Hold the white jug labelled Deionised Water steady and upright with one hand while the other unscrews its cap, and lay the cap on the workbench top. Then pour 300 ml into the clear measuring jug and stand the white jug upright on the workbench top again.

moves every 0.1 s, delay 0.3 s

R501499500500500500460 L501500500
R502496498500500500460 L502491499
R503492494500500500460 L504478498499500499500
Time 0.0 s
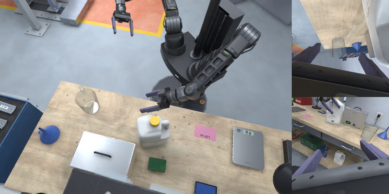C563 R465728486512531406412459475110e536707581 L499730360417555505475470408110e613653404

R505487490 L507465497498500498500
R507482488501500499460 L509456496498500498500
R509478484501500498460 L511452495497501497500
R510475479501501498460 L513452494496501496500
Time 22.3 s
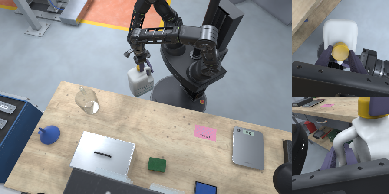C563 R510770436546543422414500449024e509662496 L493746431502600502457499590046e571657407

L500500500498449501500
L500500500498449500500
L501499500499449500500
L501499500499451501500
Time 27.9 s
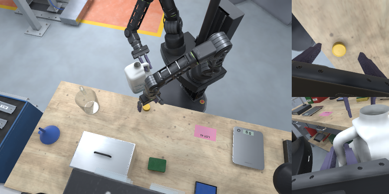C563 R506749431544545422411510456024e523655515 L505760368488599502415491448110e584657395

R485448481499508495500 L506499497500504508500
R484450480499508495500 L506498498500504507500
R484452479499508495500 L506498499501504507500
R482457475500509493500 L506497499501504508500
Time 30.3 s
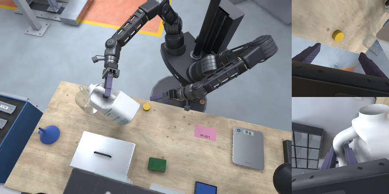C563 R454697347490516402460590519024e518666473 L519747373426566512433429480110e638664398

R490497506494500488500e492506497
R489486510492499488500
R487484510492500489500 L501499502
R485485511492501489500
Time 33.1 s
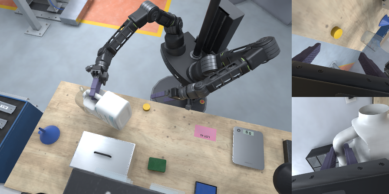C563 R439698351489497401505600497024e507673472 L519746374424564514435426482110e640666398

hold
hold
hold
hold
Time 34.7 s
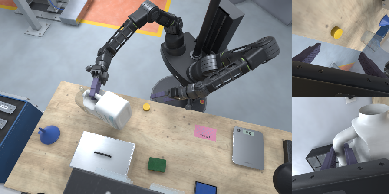C563 R439698351489497401505600497024e507673472 L519746374424564514435426482110e640666398

hold
hold
hold
hold
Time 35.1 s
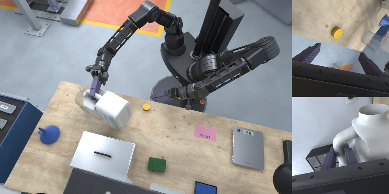C563 R438698351489497401505600497024e507673472 L519746374424564514435426482110e640666398

hold
hold
hold
hold
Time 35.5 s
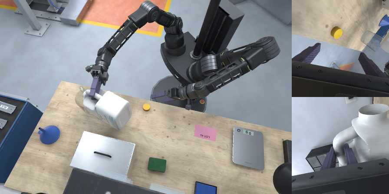C563 R438698351489497401505600497024e507673472 L519746374424564514435426482110e640666398

hold
hold
hold
R499497503497500496500
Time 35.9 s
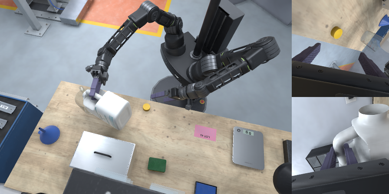C563 R438698351489497401505600497024e507673472 L519746374424564514435426482110e640666398

R497497504495500494500
R496497504495500493500
R497497504496500493500
R498496504496500494500
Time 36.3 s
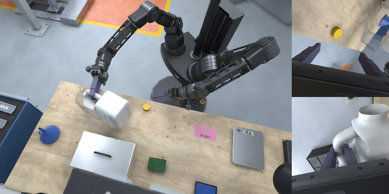C563 R438698351489496401507600495024e507673472 L519746374424564514435426482110e640666398

R497496504496500494500
R497496504496500494500
R498495504496500495500
R499495503496500495500
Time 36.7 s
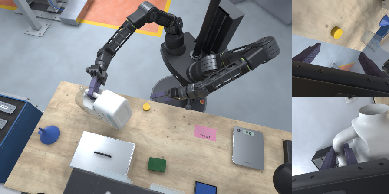C563 R436698352488493401515598491024e505675472 L519746374424564514435426482110e640666398

R498495503496500495500
hold
hold
hold
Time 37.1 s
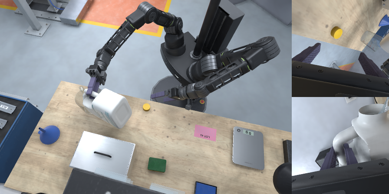C563 R435698353488490401520597488024e504675473 L519746374424564514435426482110e640666398

hold
hold
R501496502
hold
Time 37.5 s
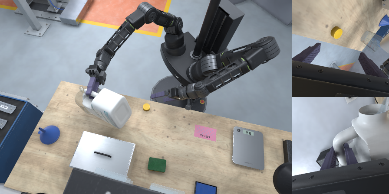C563 R435698353488490401520597487024e503676473 L519746374424564514435426482110e640666398

hold
hold
hold
hold
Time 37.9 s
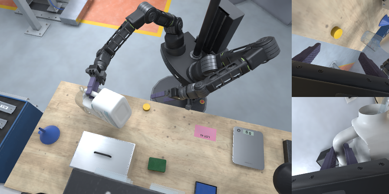C563 R435698353488490401520597487024e503676473 L519746374424564514435426482110e640666398

hold
R499495503497500496500
R497495504496500495500
hold
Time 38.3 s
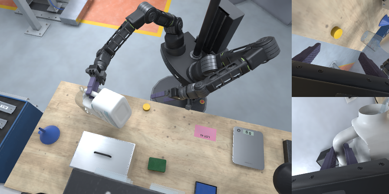C563 R435698353488490401520597487024e503676473 L519746374424564514435426482110e640666398

R500496502498500497500
Re502500497
hold
hold
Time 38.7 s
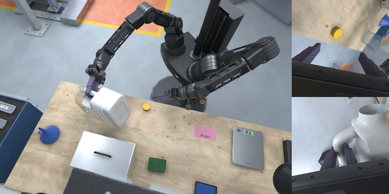C563 R434698354487488401523596486024e503676473 L519746374424564514435426482110e640666398

L500499502
hold
hold
hold
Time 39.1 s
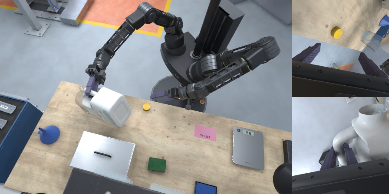C563 R434697354487488401524596486024e503676472 L519746374424564514435426482110e640666398

hold
hold
hold
R500496502497500497500
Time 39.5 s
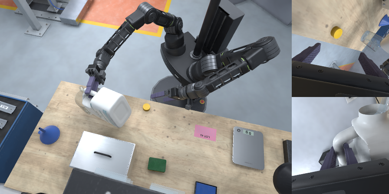C563 R434697354487488401524596486024e503676472 L519746375424564514435426482110e640666398

hold
R500497502
R500497502
hold
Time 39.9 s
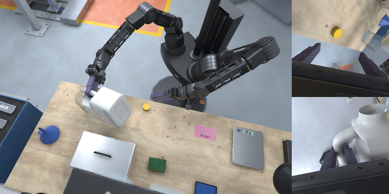C563 R434697354487487402525596484024e503676472 L519746375424564514435426482110e640666398

hold
hold
hold
hold
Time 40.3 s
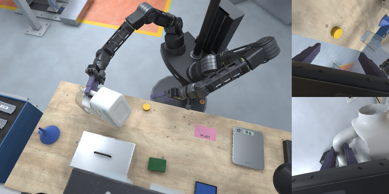C563 R433697354487487402525596485024e503676472 L519746375424564514435426482110e640666398

hold
hold
hold
hold
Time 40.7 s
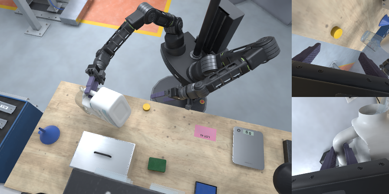C563 R433697354487487402525596485024e503676472 L519746375424564514435426482110e640666398

hold
hold
hold
R500496502498500498500
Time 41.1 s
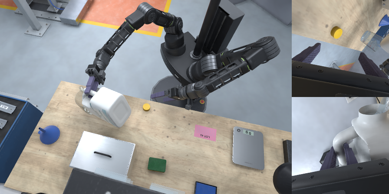C563 R433697354487487402525596484024e503676472 L519746375424564514435426482110e640666398

hold
hold
hold
hold
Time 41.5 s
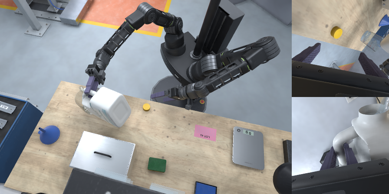C563 R433697354487487402525595484024e503676472 L519746375424564514435426482110e640666398

hold
hold
hold
R501497502498500498500
